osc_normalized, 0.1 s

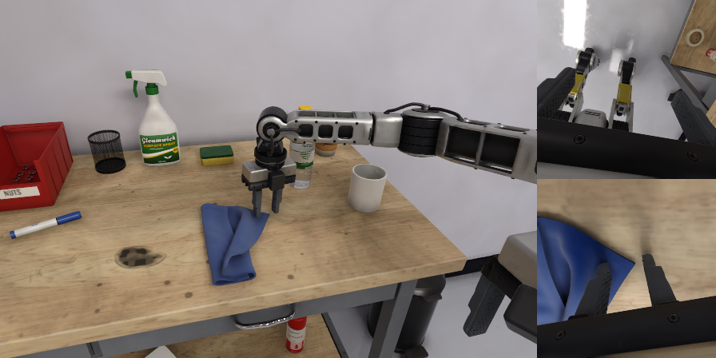R 423 -612 920, 5 1 -100, -98 -21 -5, 36. L 335 -65 1111, 0 0 -100, 0 -100 0, 110. Camera 596 43 1407, -22 -83 -51, -97 25 2

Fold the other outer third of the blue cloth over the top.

[0.015, 0.003, -0.002, 0.001, 0.003, -0.004, 0.50, 0.000, 0.000, 0.000, 0.000, 0.000, 0.000, -1.00]
